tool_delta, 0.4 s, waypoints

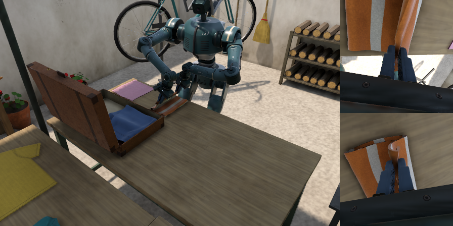R -86 932 1509, -34 92 18, -69 -38 62, 8. L 30 936 1640, -32 92 21, -69 -38 61, 7. Base. Camera 1013, -1 56 83, 100 2 0

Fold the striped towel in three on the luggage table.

R499472513492500500499 L499473513492500500499 B499500500
